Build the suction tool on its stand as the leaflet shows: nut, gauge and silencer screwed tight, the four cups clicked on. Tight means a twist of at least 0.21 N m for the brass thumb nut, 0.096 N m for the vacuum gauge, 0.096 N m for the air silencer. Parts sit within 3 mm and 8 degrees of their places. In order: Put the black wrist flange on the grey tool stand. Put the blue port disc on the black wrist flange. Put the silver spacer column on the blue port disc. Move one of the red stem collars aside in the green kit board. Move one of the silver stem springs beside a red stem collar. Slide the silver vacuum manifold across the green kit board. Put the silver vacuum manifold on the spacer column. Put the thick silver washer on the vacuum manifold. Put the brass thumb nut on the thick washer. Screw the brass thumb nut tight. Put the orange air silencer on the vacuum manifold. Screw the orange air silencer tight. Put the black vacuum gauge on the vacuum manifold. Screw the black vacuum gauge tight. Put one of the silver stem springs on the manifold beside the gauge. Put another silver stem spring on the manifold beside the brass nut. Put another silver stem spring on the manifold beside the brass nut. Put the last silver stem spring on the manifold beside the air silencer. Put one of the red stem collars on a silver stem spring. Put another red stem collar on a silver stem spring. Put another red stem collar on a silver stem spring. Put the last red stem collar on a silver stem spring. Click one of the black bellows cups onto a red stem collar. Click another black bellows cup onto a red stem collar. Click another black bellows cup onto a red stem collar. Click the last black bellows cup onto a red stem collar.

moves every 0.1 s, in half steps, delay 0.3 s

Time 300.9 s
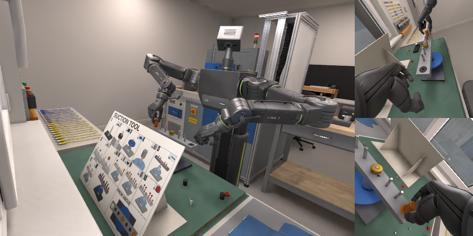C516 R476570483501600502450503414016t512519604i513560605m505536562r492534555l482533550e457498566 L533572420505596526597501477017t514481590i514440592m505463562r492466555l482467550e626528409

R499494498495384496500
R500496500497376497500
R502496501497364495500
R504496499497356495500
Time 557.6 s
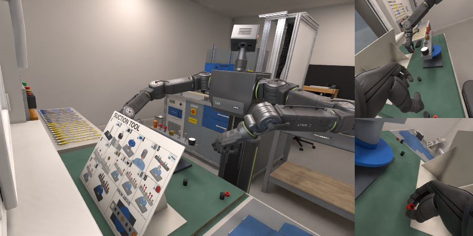C516 R456603444500600501548500412012t512525605i520548605m505551605r492534552l482533547e472535526 L548572404505596526598501478017t514481590i514440592m505463562r492466555l482467550e641528395

R598390513497516497500
R600392513498518499500
R602396514502520501500
R606400515503522503500
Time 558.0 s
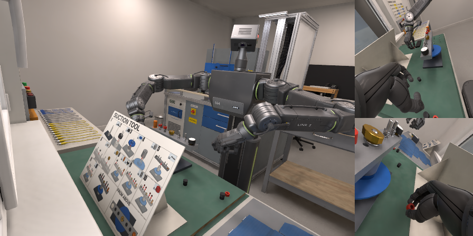C516 R468589445501600497542497409012t512525605i520548605m505551605r492534552l482533547e469526535 L548572404505596526598501478017t514481590i514440592m505463562r492466555l482467550e641528395

R614410515506524502500
R622422515504526499500e516412488
R621440513503524497500e518424478
R611456512501522496500
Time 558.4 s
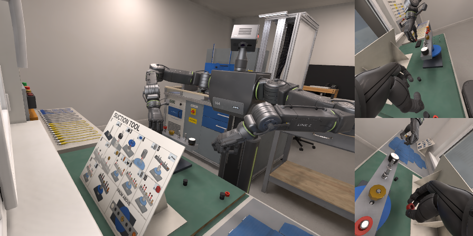C516 R482574446499600498533498406012t512525605i520548605m505551605r492534552l482533547e469510541 L548572404505596526598501478017t514481590i514440592m505463562r492466555l482467550e641528395

R580482510501516496500
R547502509
R521510506
hold
